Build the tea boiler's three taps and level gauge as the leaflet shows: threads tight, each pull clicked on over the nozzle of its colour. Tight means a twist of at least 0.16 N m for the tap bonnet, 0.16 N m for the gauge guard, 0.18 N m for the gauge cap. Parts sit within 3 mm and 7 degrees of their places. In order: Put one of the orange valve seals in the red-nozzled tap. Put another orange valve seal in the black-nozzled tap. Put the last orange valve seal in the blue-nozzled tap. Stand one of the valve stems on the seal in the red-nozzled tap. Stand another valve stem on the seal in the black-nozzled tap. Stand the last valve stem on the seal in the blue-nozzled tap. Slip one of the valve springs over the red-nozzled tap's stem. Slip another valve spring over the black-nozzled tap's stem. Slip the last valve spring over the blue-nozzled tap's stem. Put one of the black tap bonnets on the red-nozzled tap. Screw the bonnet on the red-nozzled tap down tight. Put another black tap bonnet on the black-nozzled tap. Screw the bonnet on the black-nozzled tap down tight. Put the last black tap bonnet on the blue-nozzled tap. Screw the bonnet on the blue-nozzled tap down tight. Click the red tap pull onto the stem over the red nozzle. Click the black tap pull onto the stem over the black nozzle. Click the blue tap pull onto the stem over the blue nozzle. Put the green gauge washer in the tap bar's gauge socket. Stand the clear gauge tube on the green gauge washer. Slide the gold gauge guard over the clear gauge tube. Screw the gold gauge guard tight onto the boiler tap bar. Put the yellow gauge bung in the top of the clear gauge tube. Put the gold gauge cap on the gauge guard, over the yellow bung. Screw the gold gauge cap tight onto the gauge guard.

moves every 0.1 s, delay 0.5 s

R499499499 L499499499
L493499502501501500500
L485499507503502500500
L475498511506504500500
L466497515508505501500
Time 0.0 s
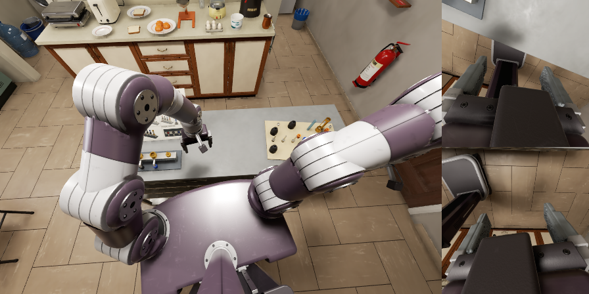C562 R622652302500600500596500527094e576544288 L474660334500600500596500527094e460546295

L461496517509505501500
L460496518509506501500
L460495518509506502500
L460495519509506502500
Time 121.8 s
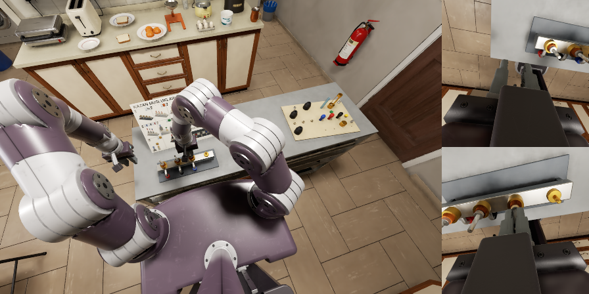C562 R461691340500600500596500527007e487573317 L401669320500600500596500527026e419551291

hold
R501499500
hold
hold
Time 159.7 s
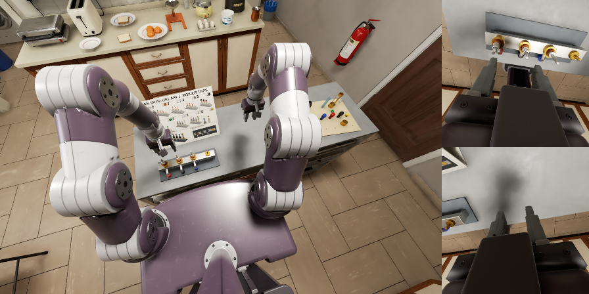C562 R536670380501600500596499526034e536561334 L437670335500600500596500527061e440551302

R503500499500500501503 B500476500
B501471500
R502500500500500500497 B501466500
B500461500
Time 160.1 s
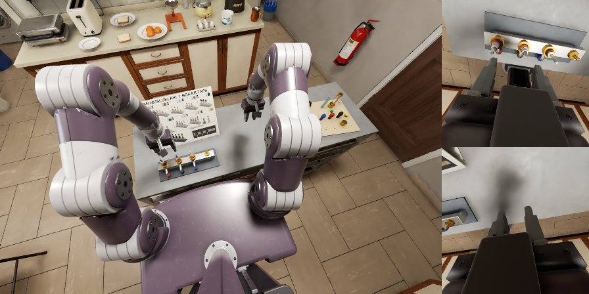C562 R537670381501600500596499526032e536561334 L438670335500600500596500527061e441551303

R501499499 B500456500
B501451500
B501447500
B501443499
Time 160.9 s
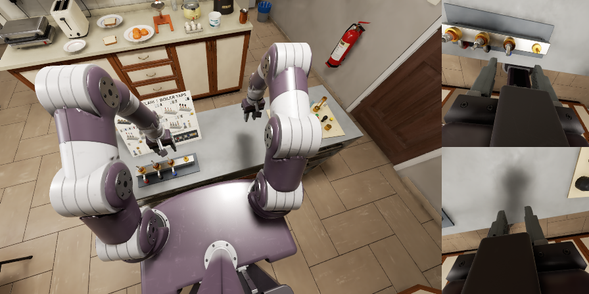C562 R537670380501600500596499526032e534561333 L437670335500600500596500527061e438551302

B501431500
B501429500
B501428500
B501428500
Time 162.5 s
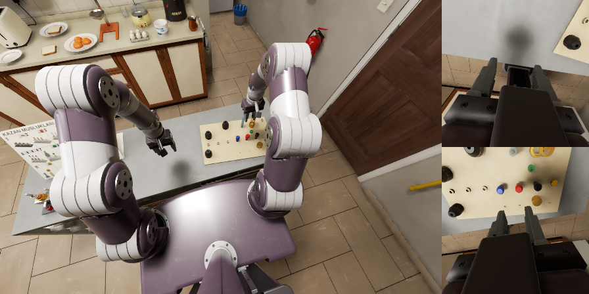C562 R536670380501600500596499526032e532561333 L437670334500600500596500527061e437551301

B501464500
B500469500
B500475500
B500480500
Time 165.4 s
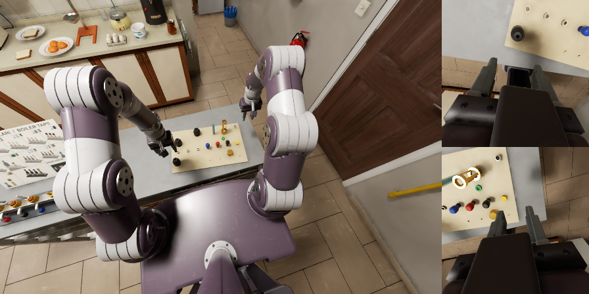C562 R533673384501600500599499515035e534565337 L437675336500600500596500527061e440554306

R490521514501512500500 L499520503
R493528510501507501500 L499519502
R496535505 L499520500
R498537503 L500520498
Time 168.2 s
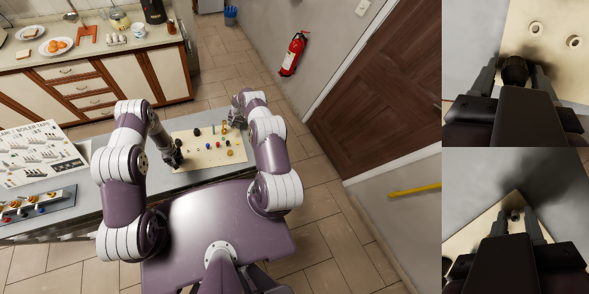C562 R523719401500600500596500472030e528613352 L436719339500600500596500527061e438593324

R500499499500500500497
L499499499500500500497
R500499499500500500497
L500499499501500500497
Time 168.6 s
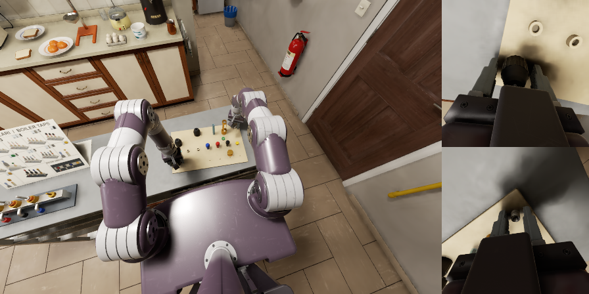C562 R523719401500600500596500472027e528613352 L436719339500600500596500527058e438593324

R500498498500500500497
L500499499500500500497
R500499499500500500497
L500500499500500500497
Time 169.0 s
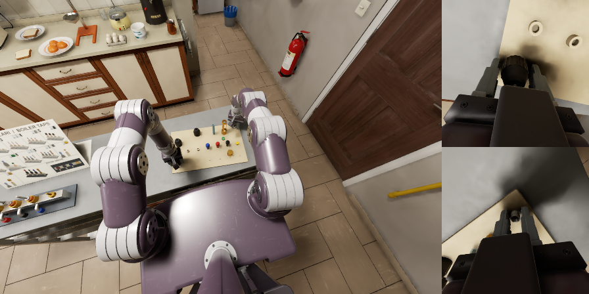C562 R523720401500600500596500472022e528613352 L436719339500600500596500527052e438593324

R499499499500500500497
L500499499500500500497
hold
L500499499500500500497
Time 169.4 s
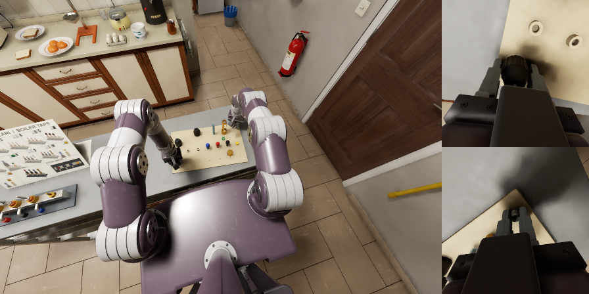C562 R523719401500600500596500472016e528613352 L436719339500600500596500527046e438593324

hold
hold
hold
hold
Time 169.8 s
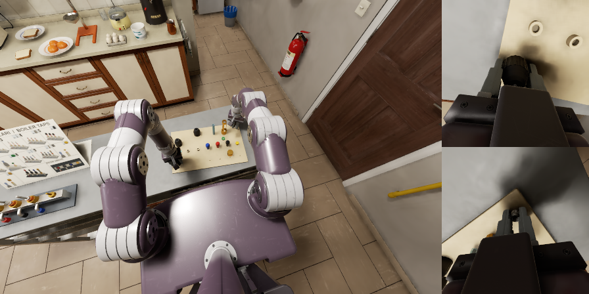C562 R523719401500600500596500472015e528613352 L436719339500600500596500527042e438593324

R500489499 L500492499
R500476499 L500484499
R500464499 L500477499
R500457498 L500473499
R500453499 L500471499
R499452498500500500500 L499471499500499499500
R498454495 L497472498
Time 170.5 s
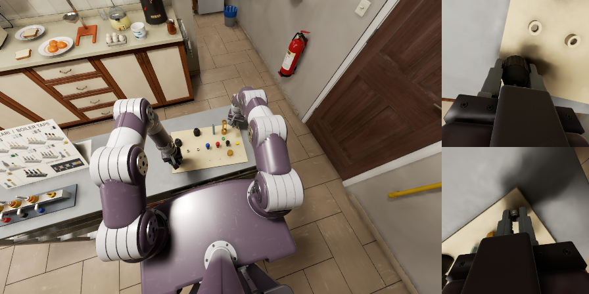C562 R523716401500600500596500472015e528611352 L436717339500600500596500527042e438592324

R495457491500499499500 L495474497500500500500
R491464481500494499500 L490477494
R486472471499489500500 L486480491
R483477465499486500500 L482482488
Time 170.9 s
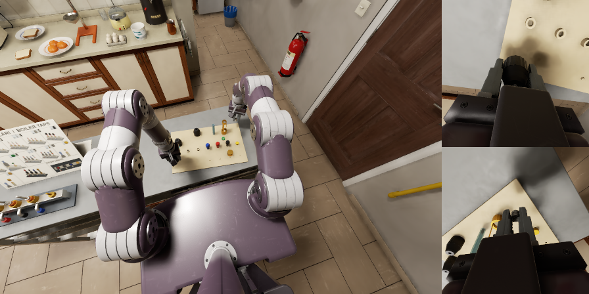C562 R523698402500600500596500472015e528595351 L436705340500600500596500527042e438582321

R481480462499485500500 L479484487
R478483461499486500500 L478485486
R476486462499488500500 L478486486
R472492464499491500500 L478486487
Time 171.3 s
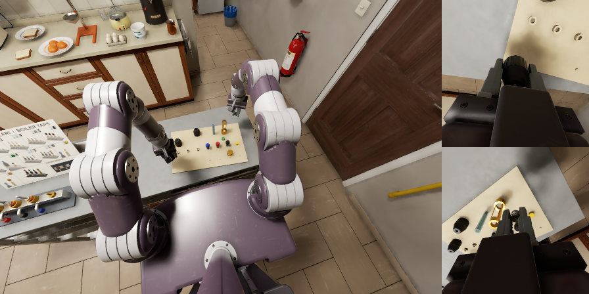C562 R520681396500600501598500478015e527579345 L433694338500600501596500527042e437572316

R468497465499493500500 L478486487
R465500466499494500500 L478486486
R465500467499494500500 L478485487
R466500467499494500500 L478485487
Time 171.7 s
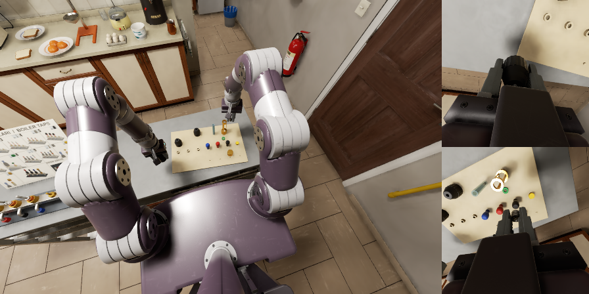C562 R511673380500600501600500499015e523565336 L424688333501600501596499527042e431565311

R466500466499494501500 L478485487
R466499466500494501500 L479485487
R467499466500494501500 L479485487
R467500466499494501500 L478485487
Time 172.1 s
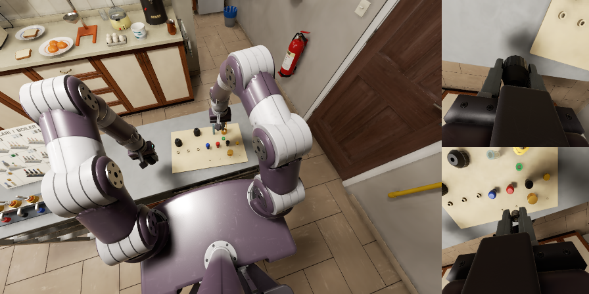C562 R497672366501600501600499509015e515560327 L415682327501600501596499527042e424559305

R468500468499494501500 L479486488
R475500474499495500500 L484489490
R483499482499497500500 L489492493
R491499491 L495495497
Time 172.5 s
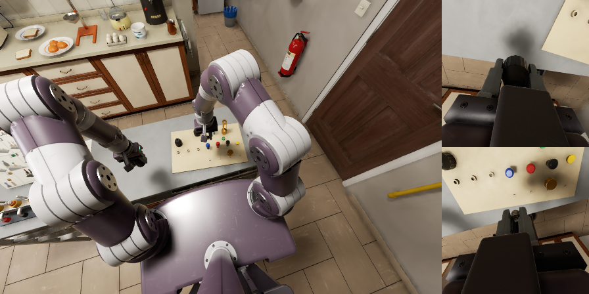C562 R482672352501600501598499518015e506558320 L405675322501600501596499527042e419554298

R498499497500499501500
hold
R501500499500500501500
hold
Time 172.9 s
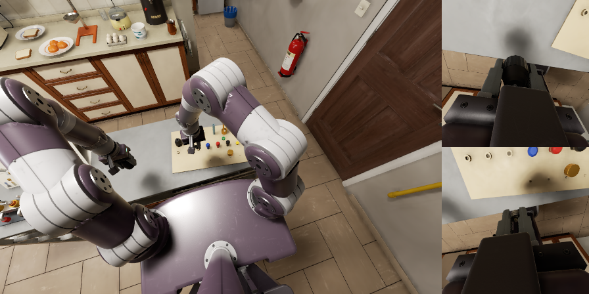C562 R470673340501600501597498526015e499558313 L397670318501600501596499527042e416551292

R501499499
hold
hold
R502499500 L503498500
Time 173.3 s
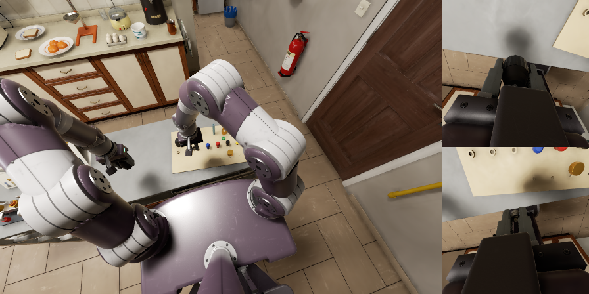C562 R468673338501600501596499527015e497558311 L396670317500600500596500527042e415550291

R503499500
hold
hold
hold
R501500500 B500501500
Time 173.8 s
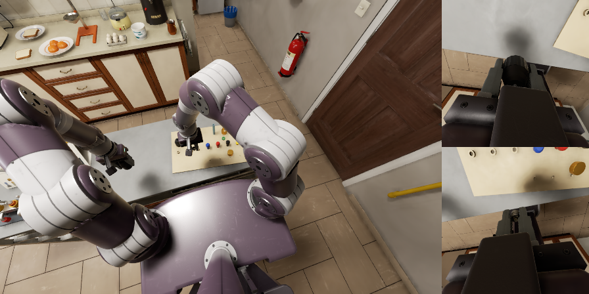C562 R468673338500600501596500527015e497558312 L396670317500600500596500527042e415550291

B500505500
B500510500
B500516500
B500522500
B499527500
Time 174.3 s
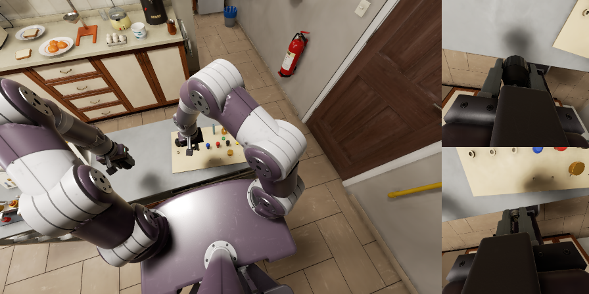C562 R468672339500600501596500527015e497557312 L396669317500600500596500527042e416550291

B499532500
B500537500
B500541500
B499546499
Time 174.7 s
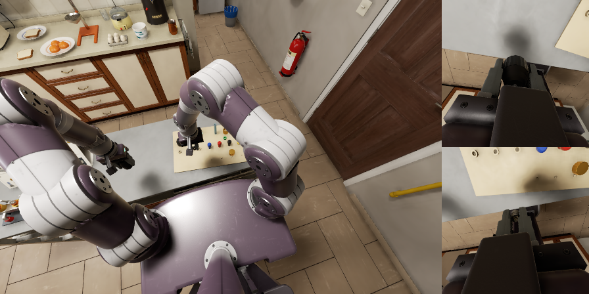C562 R468673339500600500596500527015e496558312 L396669317500600500596500527042e414550291

B499550499
B500554500
B500557500
R500499499 B499560500
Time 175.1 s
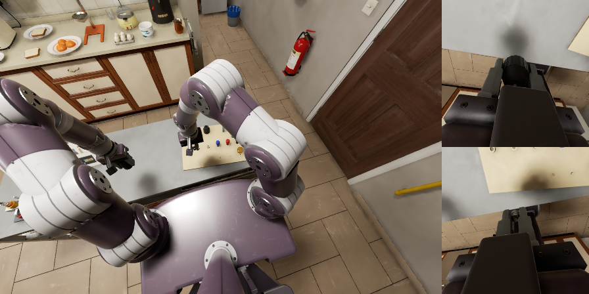C562 R468673339500600501596500527015e497558312 L396669317500600500596500527042e415550291

B499563500
B499565500
B499566499
B499569499
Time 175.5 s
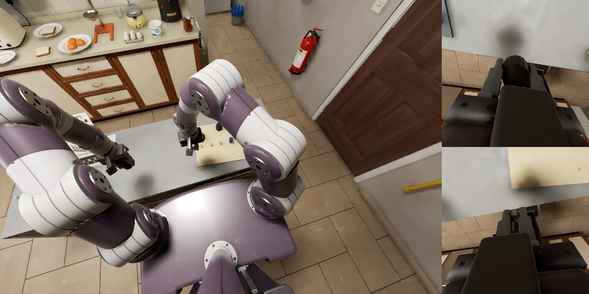C562 R468673339500600501596500527015e497558312 L396669317500600500596500527042e415550291

B499569500
B499570500
B499570500
B499569500
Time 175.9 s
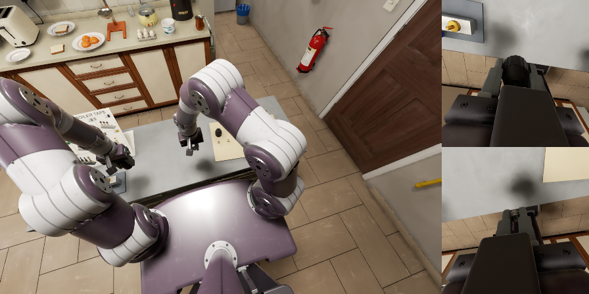C562 R468673339500600501596500527015e497557312 L396669317500600500596500527042e415550291

L502499499 B499568500
B499568499
B499566499
B500563500
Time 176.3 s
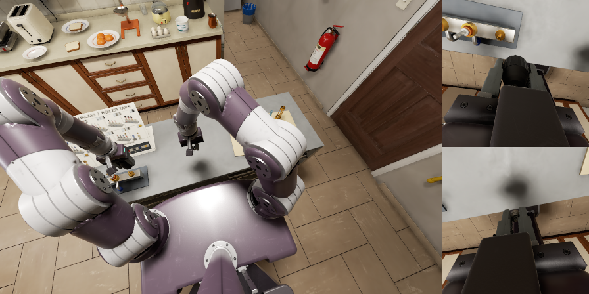C562 R468673339500600501596500527015e497558312 L396669317500600500596500527042e416550291

B500561500
B499559500
B499555500
B499551500
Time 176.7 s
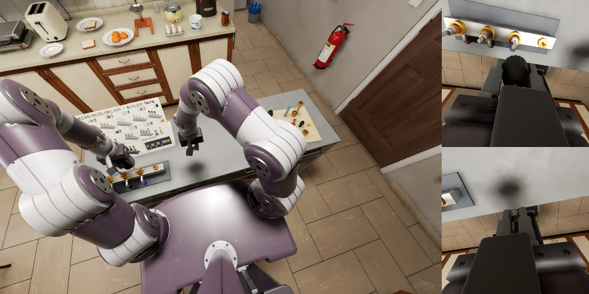C562 R469673339500600501596500527015e497557312 L396669317500600500596500527042e416550291

B499547499
B500543499
B500538500
B499534500
